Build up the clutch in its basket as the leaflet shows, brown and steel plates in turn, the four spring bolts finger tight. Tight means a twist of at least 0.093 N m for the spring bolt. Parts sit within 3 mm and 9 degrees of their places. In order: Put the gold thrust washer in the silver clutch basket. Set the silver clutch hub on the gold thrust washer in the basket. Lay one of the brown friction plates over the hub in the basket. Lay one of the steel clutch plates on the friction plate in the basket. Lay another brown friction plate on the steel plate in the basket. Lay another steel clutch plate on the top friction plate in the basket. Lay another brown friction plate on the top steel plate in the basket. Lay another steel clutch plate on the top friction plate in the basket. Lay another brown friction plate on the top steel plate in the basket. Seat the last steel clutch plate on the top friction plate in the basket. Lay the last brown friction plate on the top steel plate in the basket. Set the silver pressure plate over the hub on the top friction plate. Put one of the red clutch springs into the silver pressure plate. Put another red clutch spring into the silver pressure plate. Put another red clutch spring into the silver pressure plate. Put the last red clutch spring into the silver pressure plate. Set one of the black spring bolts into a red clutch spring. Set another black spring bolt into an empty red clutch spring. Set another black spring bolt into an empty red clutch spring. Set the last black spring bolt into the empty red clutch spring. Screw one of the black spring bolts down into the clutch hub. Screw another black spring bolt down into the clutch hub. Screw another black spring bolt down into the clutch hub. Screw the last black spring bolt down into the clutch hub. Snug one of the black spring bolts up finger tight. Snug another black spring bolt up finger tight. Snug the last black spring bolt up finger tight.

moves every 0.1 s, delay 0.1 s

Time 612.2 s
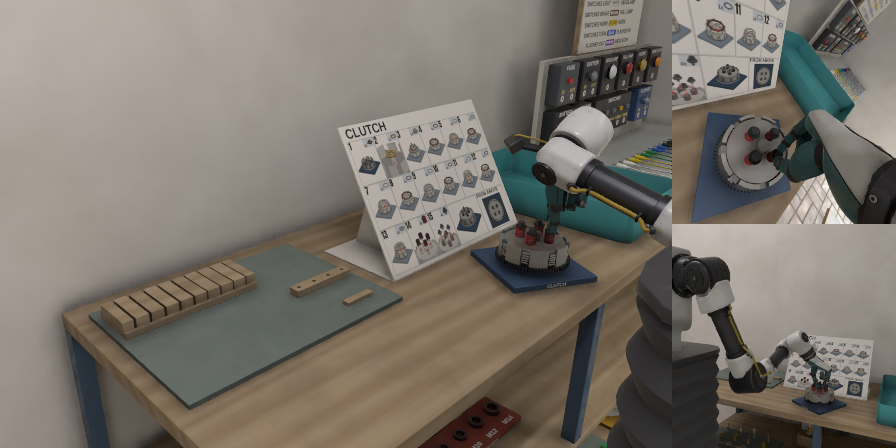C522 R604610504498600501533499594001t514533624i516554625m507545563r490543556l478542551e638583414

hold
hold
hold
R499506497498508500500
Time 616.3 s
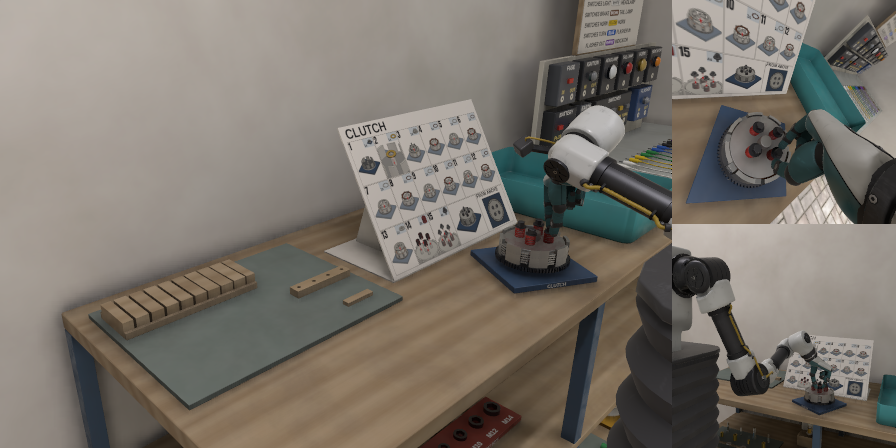C522 R604610504499600500505500600009t516529624i516560625m507545563r489543556l478542551e644583414

R499500499500481501500i500501500m500500501
hold
R499499499500499500500
hold
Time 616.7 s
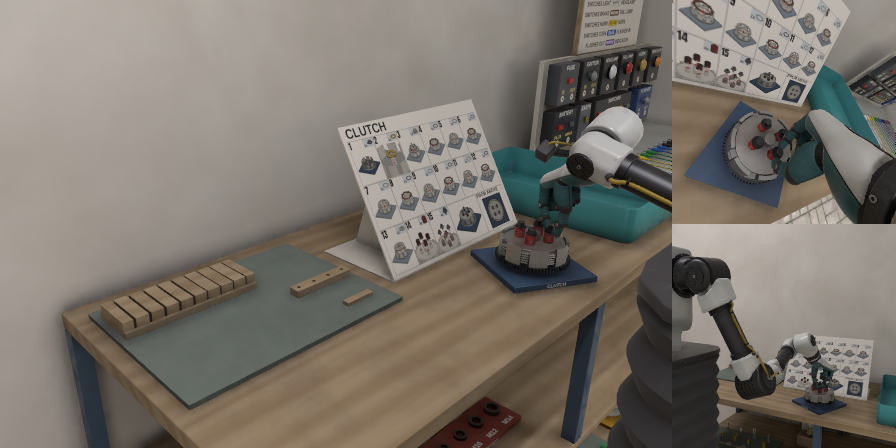C522 R604610504499600500482500598009t516529624i516561625m507545564r489543556l478542551e653581416

hold
Ri499501500
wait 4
R499499499i500499500
hold
Ri501499500
hold
hold
R498498499500496500500t499504500i499502500m500498510r501497510l501497509
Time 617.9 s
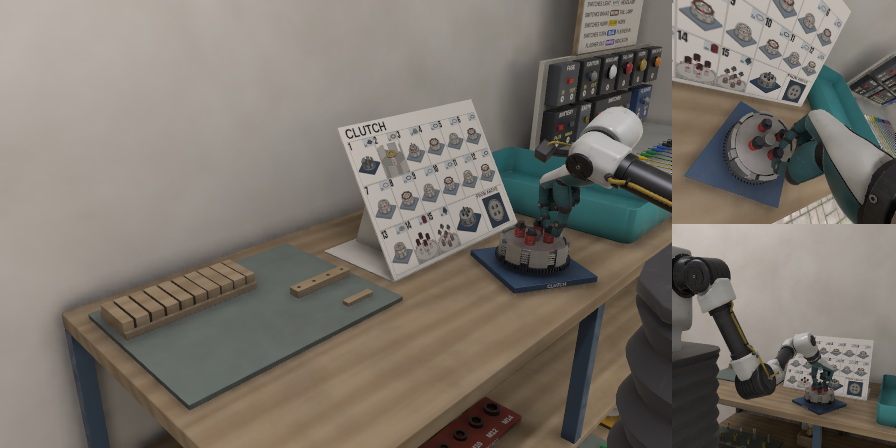C522 R604610504499600500482500598009t516529624i516562625m507545564r489543556l478542551e653581416

R498497500500493500500
hold
Rt500499500
Rt501506498i501493498m500500499r500500499l500500499
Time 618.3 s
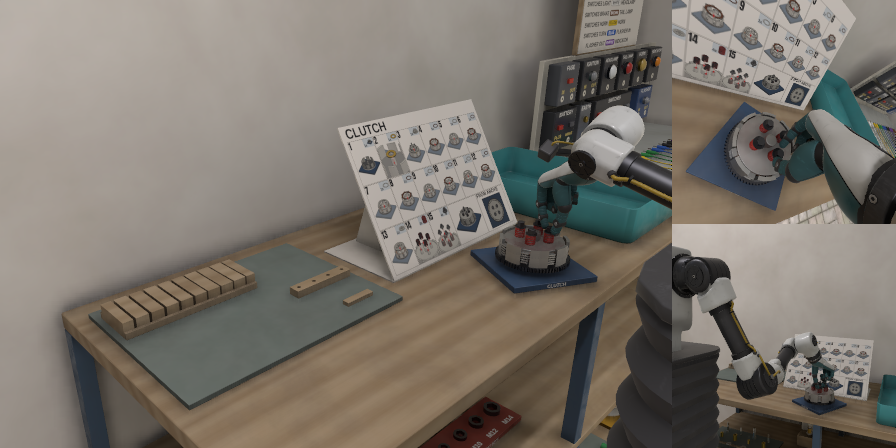C522 R603610504499600500476500597007t515532624i515564625m507543573r490540566l479539560e655581417

Rt501508498i501492498m500500497r500500497l500500497
Rt500506499i500495499
Rt500506499i500497500m500500497r499500497l500500498
Rt501507498i501495499l500501498
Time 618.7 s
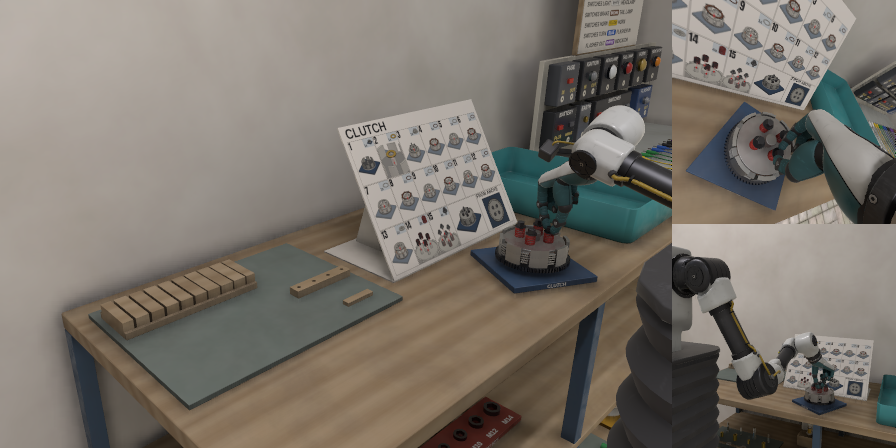C522 R603610504499600500476500597002t516534624i516559624m507543571r491540564l479539557e655581417

R499500499t501509497i501493498m500500498r500501498
R499502500t501511497i501492498m500501498r500501498l500501498
R499503499t501512496i502491497m500501498r500501498
R499505499t501513496i502490497m500500498r500501498l500500498
Rt501515495i502489496
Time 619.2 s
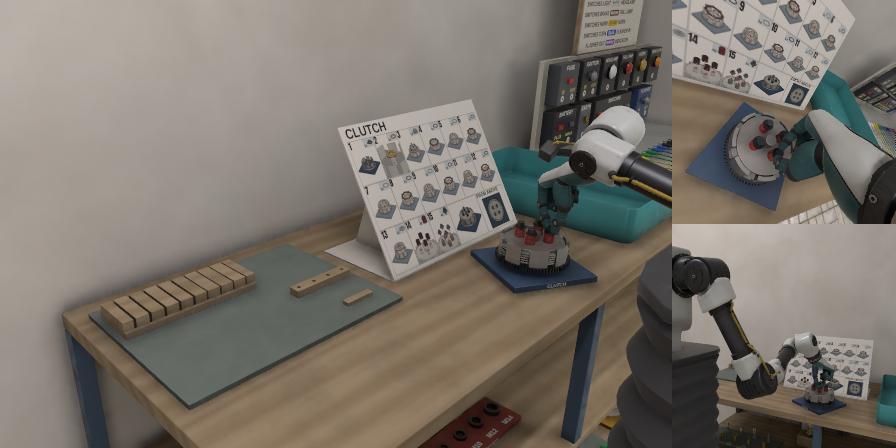C522 R603610504499600500476499597001t516535624i516557624m507544568r490541560l478541555e655581417

R499506499t501516495m500500498r500501499
Rt502517494i502488495r500501499
Rt502518494i502487495m500501498l500501499
Rt502519493i502486494r500500498
R499505499499501500500t502520493i502485494l501501499
R499505499499509500500t502521492i503484494m500500499l501500499
R499505499499518500500
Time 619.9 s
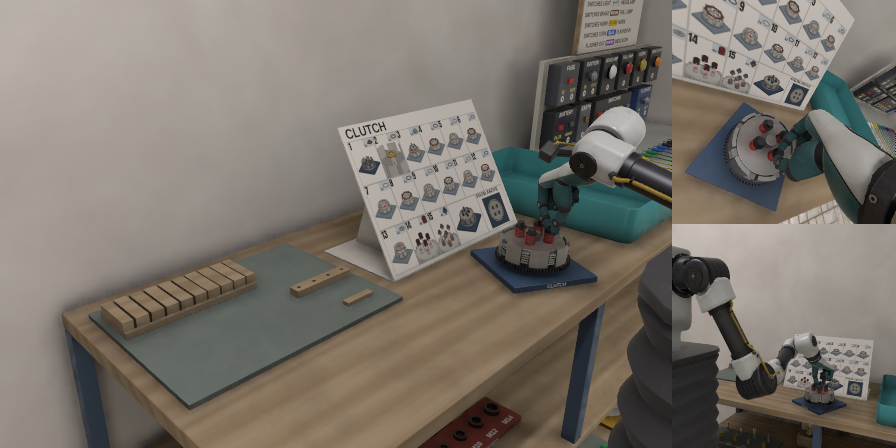C522 R603610504498600501476499597001t515535624i516557624m507545565r490542557l478541552e655581416

R499505499499524499500
R499505499499526499500t504521492i502484493m499500499r499501499l500501499
R499505498499526499500
R500505498499524500500
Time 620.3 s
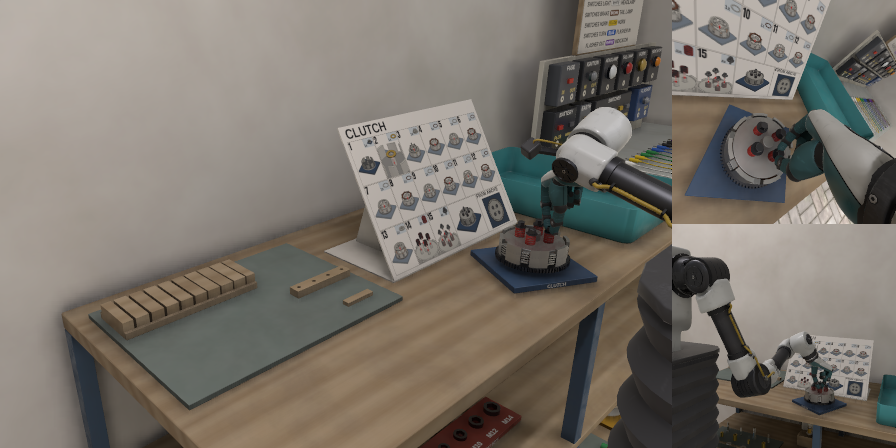C522 R603610504498600501505499600000t512535624i516556624m507545564r490542557l479542552e646583415

R500505498499515500500t508521492m500500499
hold
R500505498498502499500t511521492
hold
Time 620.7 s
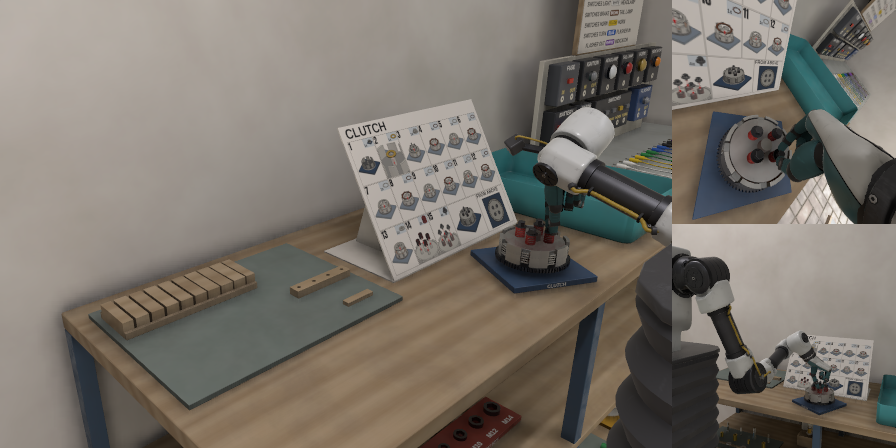C522 R603610504498600502526499596000t510535623i516556624m506545563r489543556l478542551e640583414

R500505498
hold
hold
R500505498499506500500t512522492i503485494
R501505498499513500500
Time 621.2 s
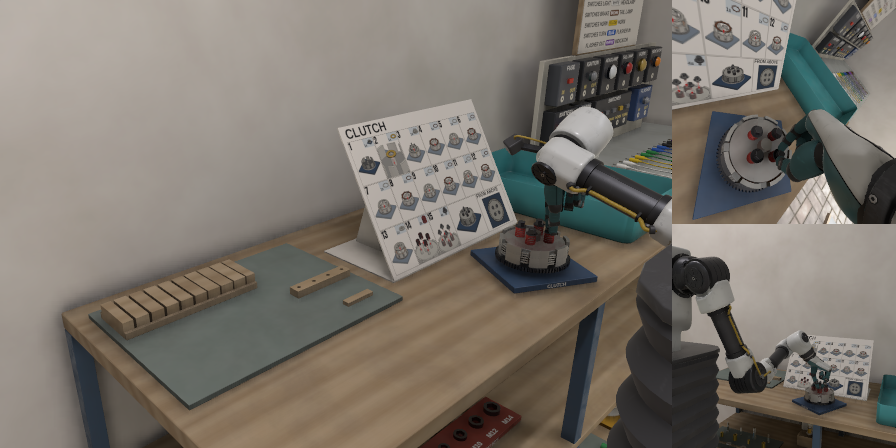C522 R603610504498600501527500596000t511535623i516556624m506545563r489543556l478542551e639583414

R500505497499516500500
R499505498499516499500
hold
R500505498498505500500t513522491i501484493
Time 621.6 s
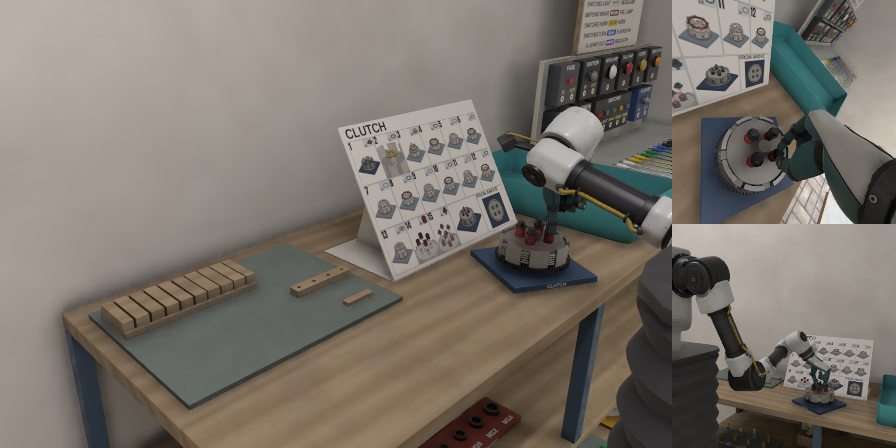C522 R603610504498600502544499590000t511536623i518556624m506545563r489543556l478542551e634582415

hold
R500505498
Rt514522491i502485494
hold
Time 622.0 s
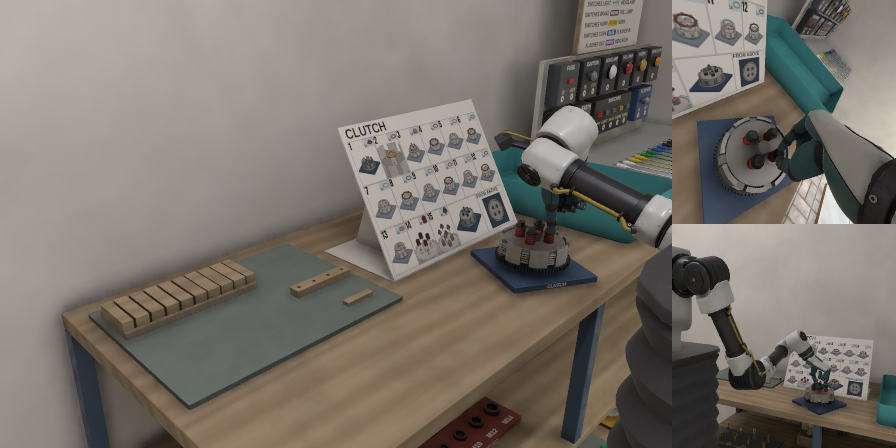C522 R603610504498600501548500588000t511535623i516556624m506545562r489543556l478542551e633582415

hold
R500505498499506499500
R500505498499511499500
R499505498499510500500t515522491i503486494
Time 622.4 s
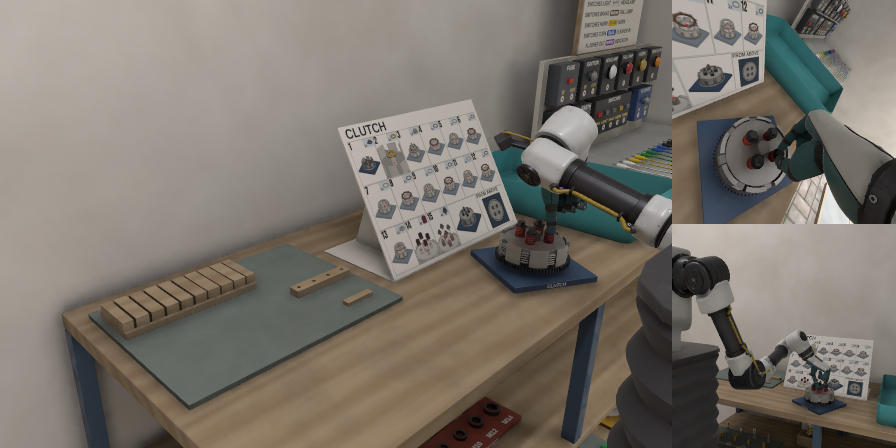C522 R603610504498600501550500587000t512535624i516556624m506545562r489543556l478542551e633582416

hold
hold
hold
Ri501484493
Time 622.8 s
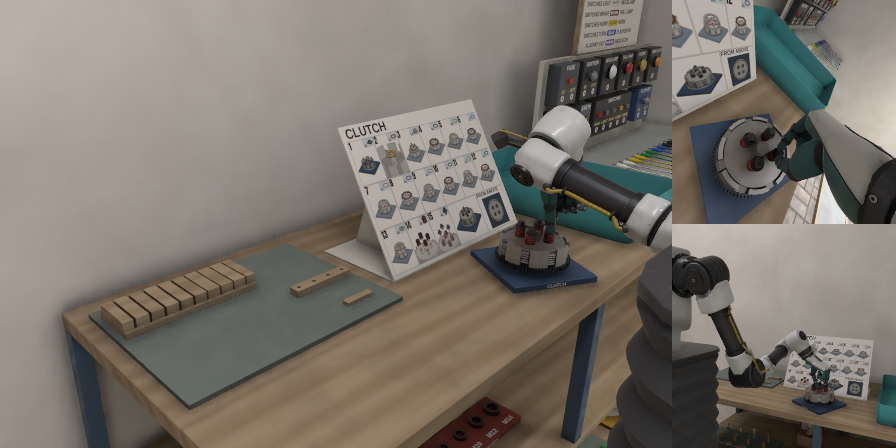C522 R604610504499600501557500582000t513536623i518557624m506545562r489543556l478542551e631581416

hold
hold
Ri502485494
hold
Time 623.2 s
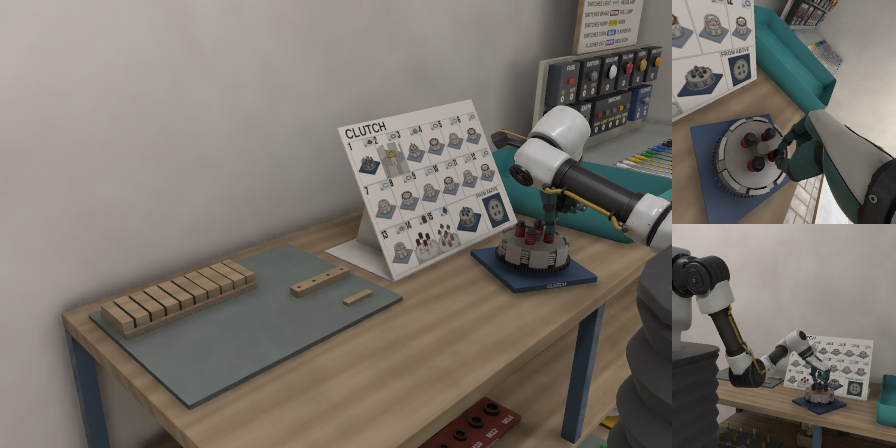C522 R603610504498600501557500582000t512535623i517556624m506545562r489543556l478542551e631581416

R500505498499504500500
R499505498499509500500
R499505498499511500500
hold
hold
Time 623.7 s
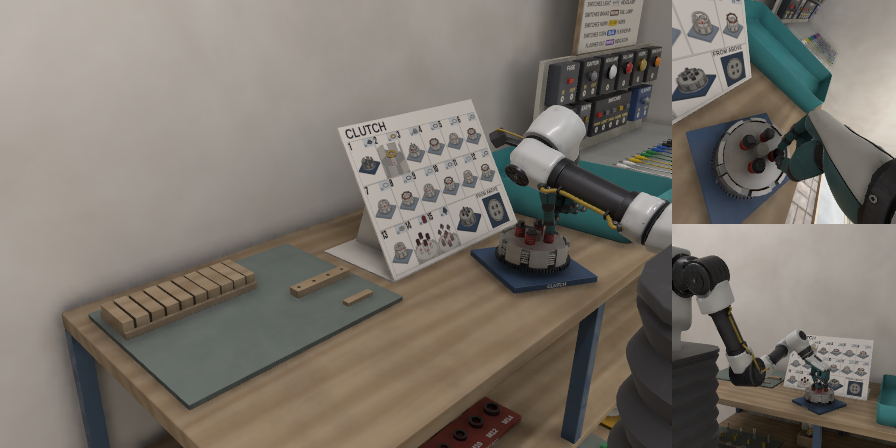C522 R603610504498600502563500577000t511536623i517557624m506545562r489543556l478542551e629581417

hold
hold
hold
R500502498499493499500
R500499498499487499500
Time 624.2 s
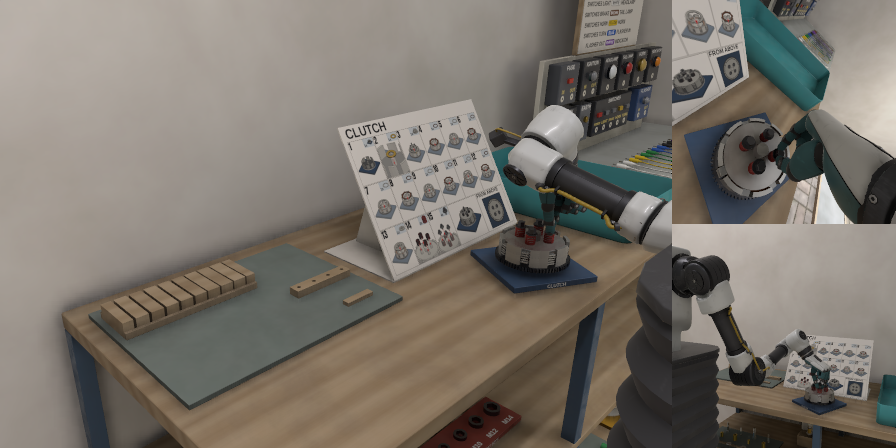C522 R603610504498600502565500576000t511536623i517556624m506545562r489543556l478542551e628580417

R500498498499489500500
hold
hold
hold
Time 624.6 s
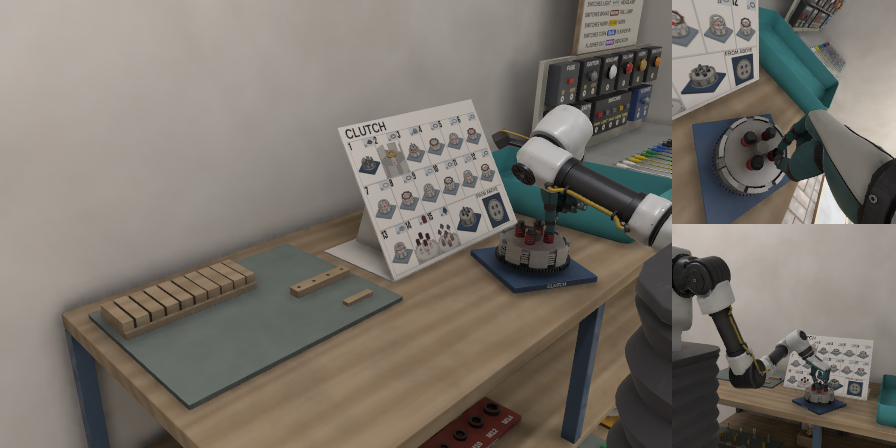C522 R603610504499600500554500584000t513535624i517557624m506545562r489543556l478542551e632582416

hold
hold
R500499498
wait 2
Rt507511496i500492497
Rt499500500i500499500
Rt500498500i500502500
Rt501497500i500503500
hold
Rt501498500
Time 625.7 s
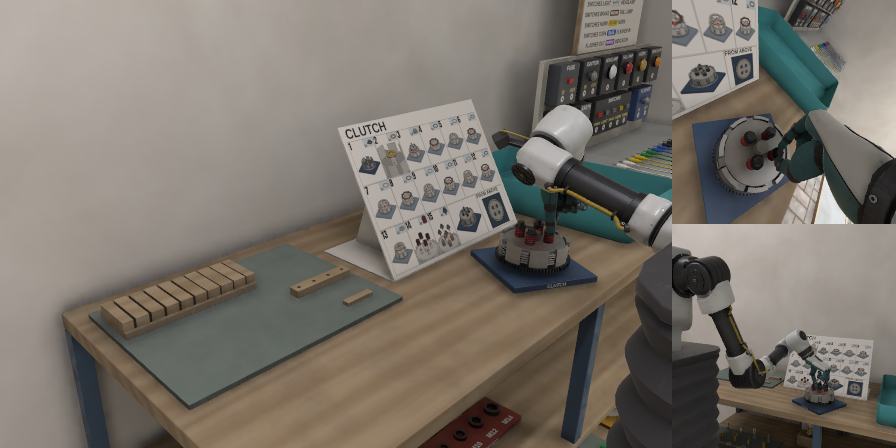C522 R603610504499600500554501584005t513533624i517560624m506545562r489543556l478542551e631582416

hold
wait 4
R500498500
Ri500501500
hold
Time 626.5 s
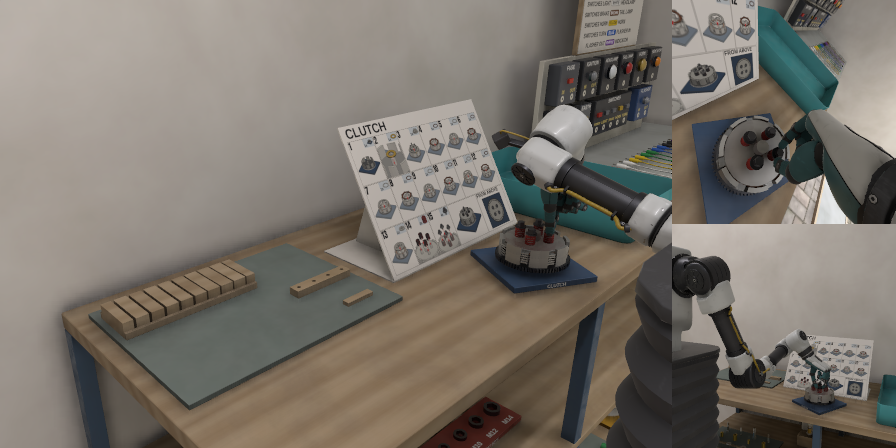C522 R604610504499600500554501584006t514532624i517561624m506545562r489543556l478542551e631581416

Rt501498500m500500502r500500503l500500502
Ri499501501m500499507r500500504l501498505
R500496498t501498501i499501501m500497505r500498506
R499489498500499500500i499501501m500498505r500499503l500499502
R499483500500495500500i499501500m500499504r500500502l500498503
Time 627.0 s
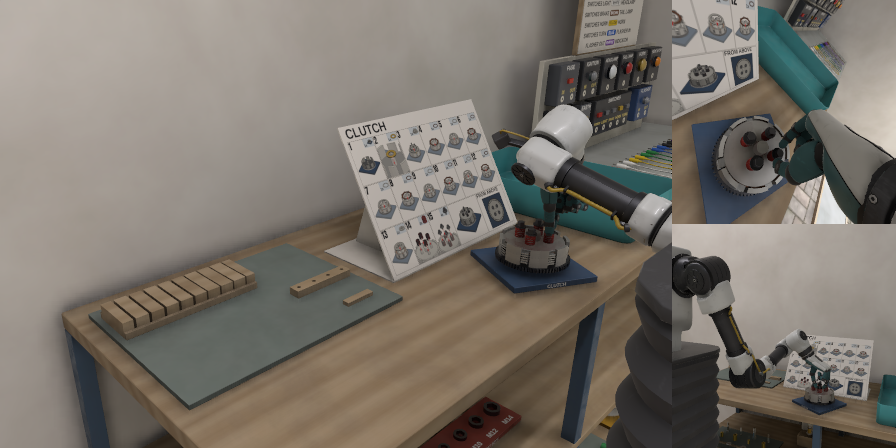C522 R604610504498600500554501584008t514530624i516563625m506543568r490542561l479540555e632581416

R498485503500483499500m500500502r500500502
R498492506500469499500m500500502l501499503
R498498509500458499500m500500502r500500502
R497499511501452500500r500500502
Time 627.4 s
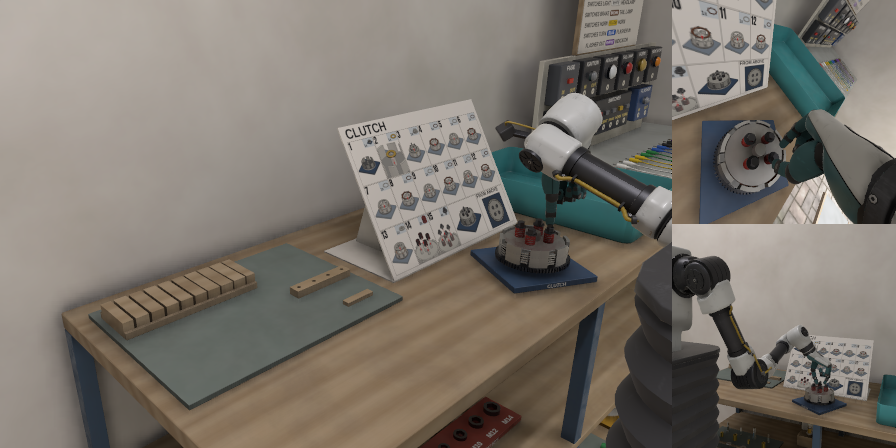C522 R603605505500600500534501594009t515529625i515564625m506542571r490542563l478539558e636581417

R497499511501448500500m500501502r500499501
R496498510500449501500r500499501
R496497510500452501500
R497498509500457501500m500501501r500499501
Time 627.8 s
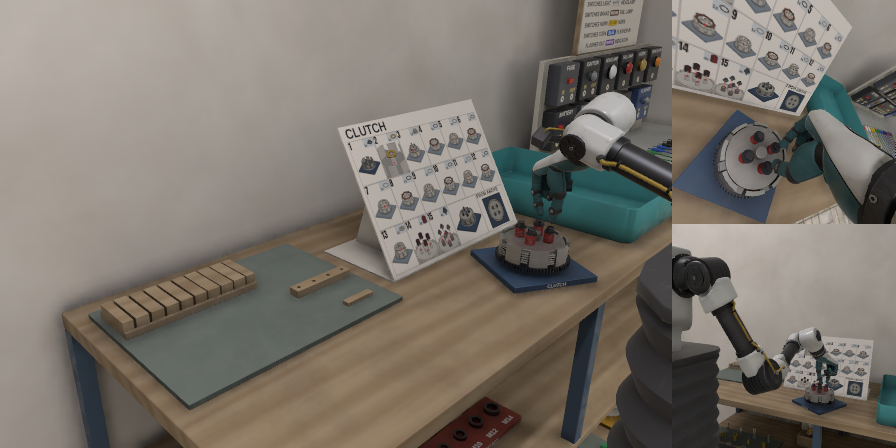C522 R602606510501600500467500594009t515529625i515564625m507543573r490541565l479539559e653578423

R498501507500468501500
R498504504500478501500
R498508501500488501500
R499510499
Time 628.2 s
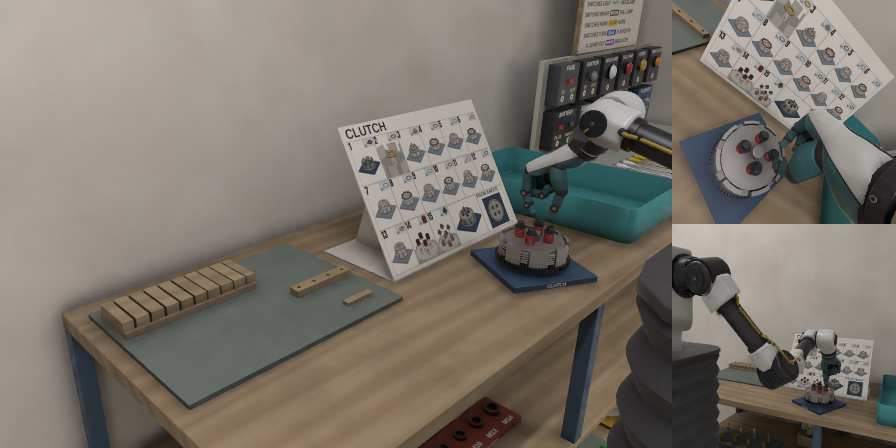C522 R601607513500600500427500569010t515529625i515564625m507543574r490540566l479539559e661571431

R500507499
R500502499
hold
hold
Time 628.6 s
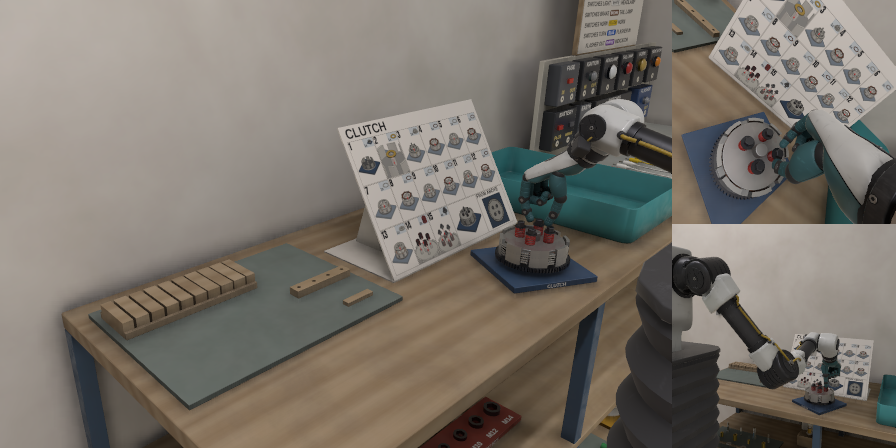C522 R601610514500600500425500566010t515529625i515564625m507543574r490540566l479539559e660571430

hold
R500499499500495500500t500506500i500495500
R500500499500491500500
R500499500500492500500t500506500i500495500
Rt500500499i500497500
Rt501509497i501493497m500500499r500500499
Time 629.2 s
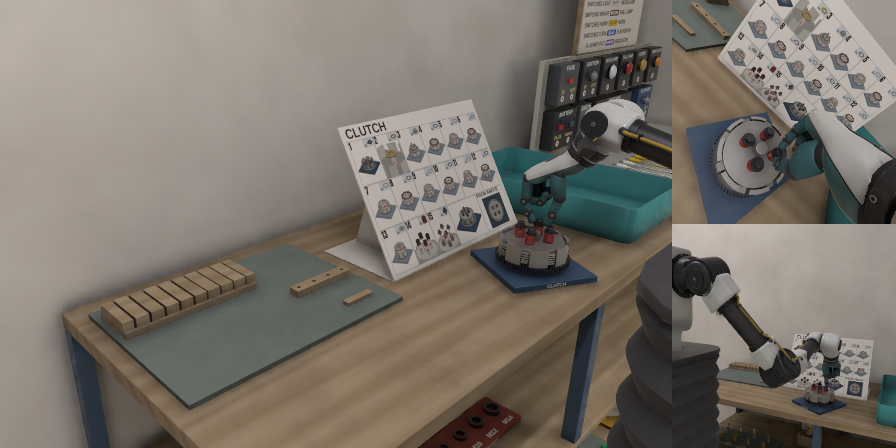C522 R601610514500600500419500559004t515533625i515560626m507543574r490540566l479539559e661570432

Rm500500498r500501498l500501499
Rt501509498i501493498m500500497r500500497l500501498
Rt501510498m500500497r500500497l500500498
Rt501511497i501492498m500500497r500500497l500500498
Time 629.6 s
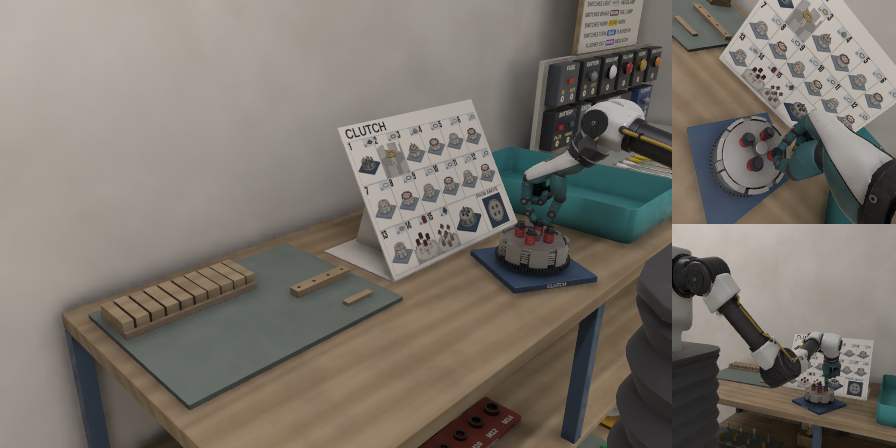C522 R601610514500600500419500559001t515534624i516557625m507544572r490540564l478540558e661570432

R500500499t501512497i502491497m500500497l501501498
R499502499t501513496i502489496r500501498l501501498
R499504499t501514496i502488496m500500498r500501498
R499506499t501515495i502487496m500500498r500501498l500500498
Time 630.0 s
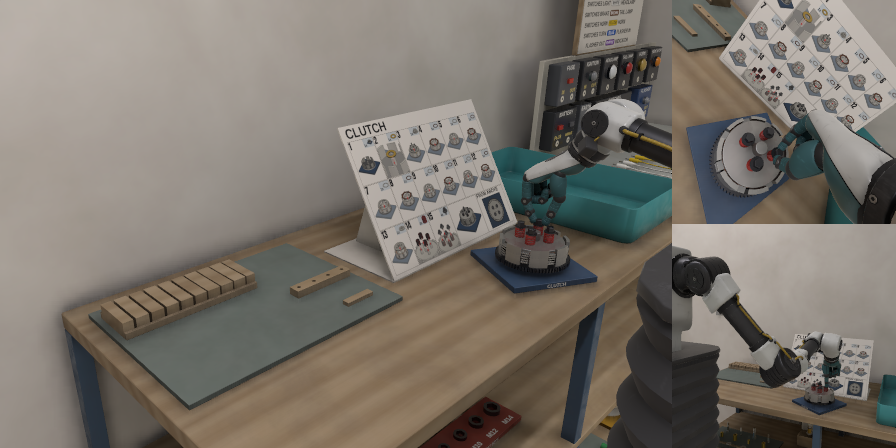C522 R601610514499600500419500559001t515535625i516557625m507544569r490541561l479540555e661570432

R500506499t502517494i502487495r500501498
Rt502518493i502486494m500500498
Rt502519493i502485494r500501499
R500506498t503520493i503484494m500501498r500501499l500501499
Rt503521492i503483493r500500498
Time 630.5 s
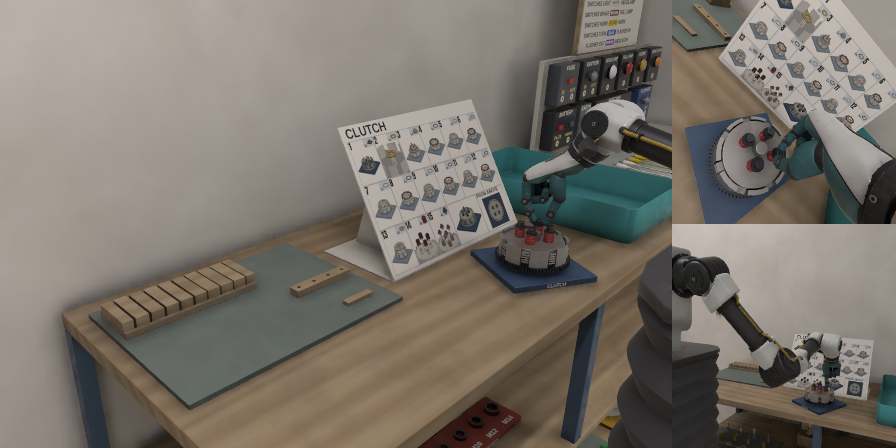C522 R601610514499600500419499559000t515535624i516556625m507544566r490542559l478540553e661570432

R500506498499502499500t503522492i503482493m500500498r500500498l500501499
R500506498499509499500t503523491i503481492l500500499
R500506498499517499500
R500506498499521499500
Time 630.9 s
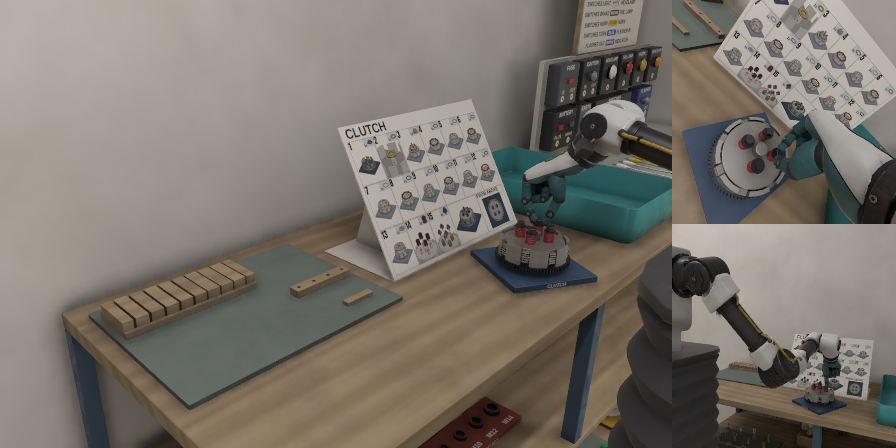C522 R601610514499600500424499565000t514535624i516556625m507544564r490542557l478541552e660571431

R500506498499523499500
R500506498499523499500
R501506498499523500500t505524491m500501499r500501499l500501499
R501506498499523500500
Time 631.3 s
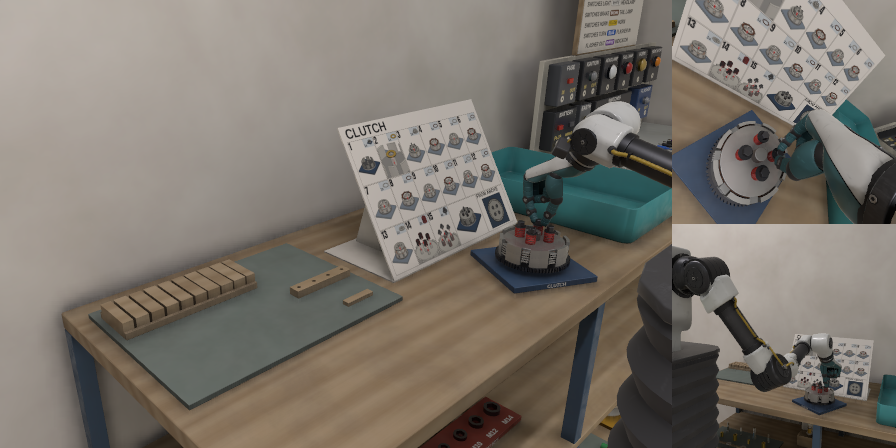C522 R601610514499600500447499585000t513535624i516556625m507544564r490542557l478541552e656575427

R500506498499523499500
R500506498499523499500
R500506497499522499500t507523491
R500506498499515499500
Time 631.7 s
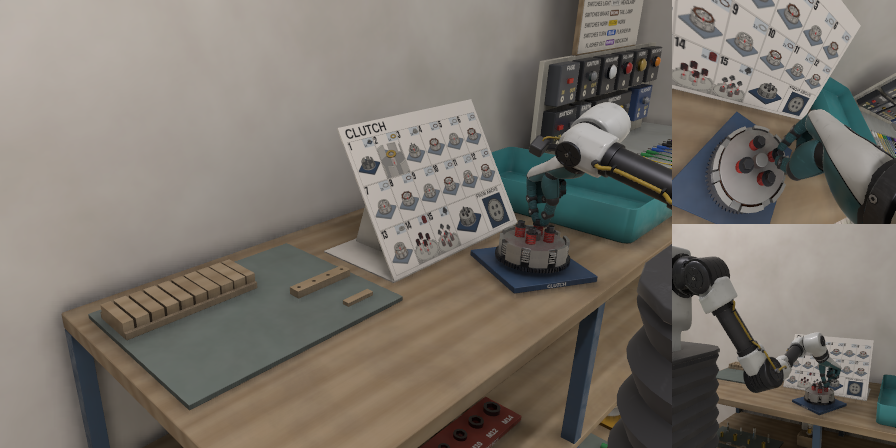C522 R601610514499600501475499597000t512536624i517556625m507545563r490543556l478542551e650578423

hold
R500506498
Rt508523491
hold
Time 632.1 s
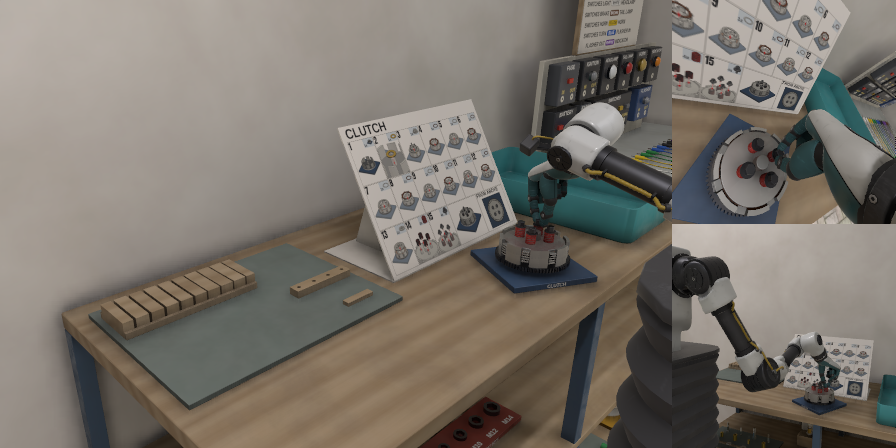C522 R601610514499600501484499599000t512536624i517556625m507545563r490543556l478542551e647579422

R500506498499505499500
R500506498499514499500
R500506497499521500500t509524491
R499506497499524500500
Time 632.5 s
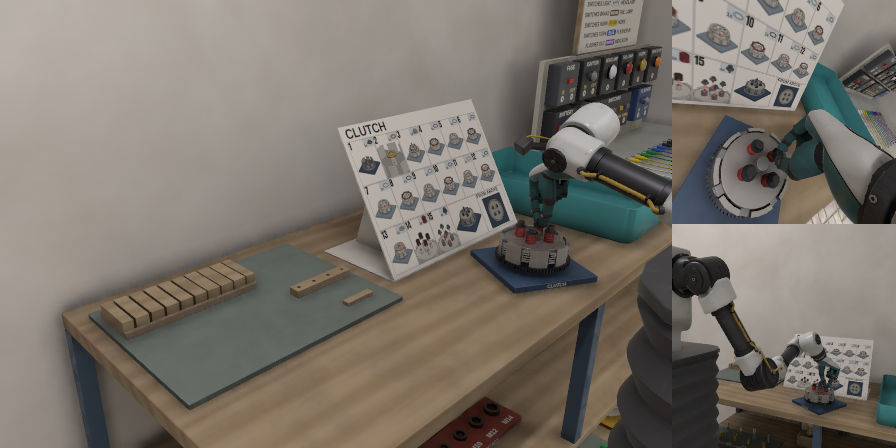C522 R601610514499600501496499600000t513536624i517556625m507545563r490543556l478542551e644579422

R500506498499524500500
R499506498499523499500
R499506498499519499500
hold
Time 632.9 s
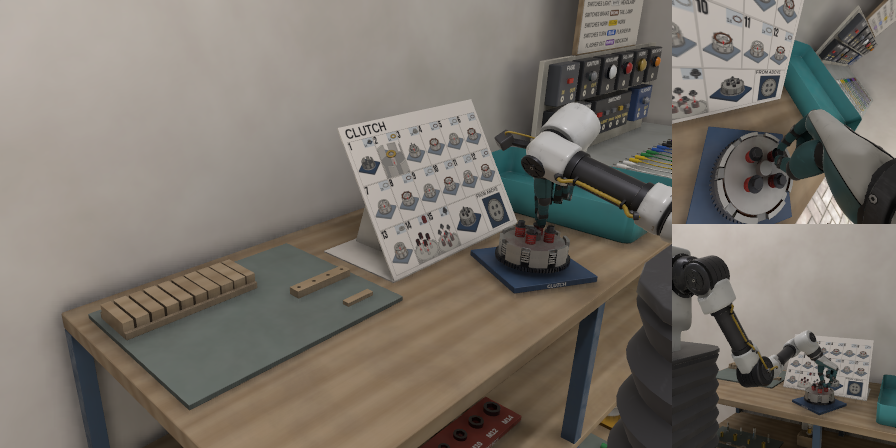C522 R601610514499600501527499596000t513536624i517556625m507545563r490543556l478542551e636579421

hold
R500506498499501500500
Rt510524490i503482492
hold
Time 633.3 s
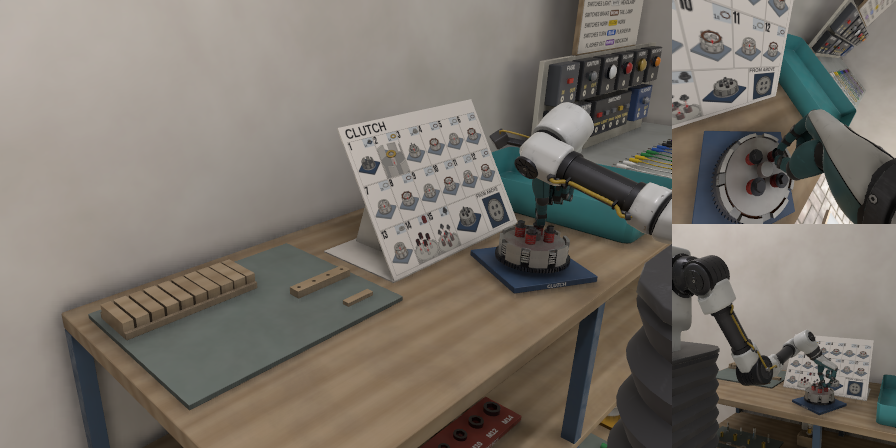C522 R601610514499600501532499595000t513536624i517556625m507545563r490543556l478542551e633579422

hold
hold
R498506498499508500500
R498506498499516500500
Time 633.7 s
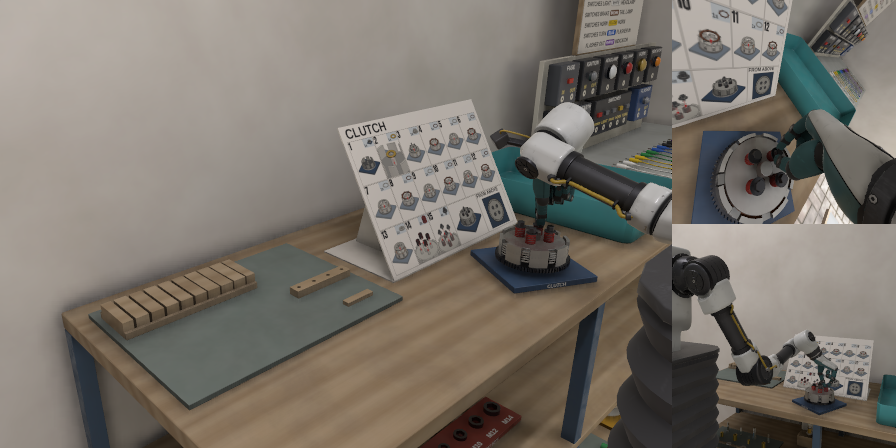C522 R602610514500600501533499594000t514536624i519557625m507545563r490543556l478542551e633579422

R498506498499521500500t510523491i501481492
R499506498499522500500
R499506497499522500500
R499506497499520500500
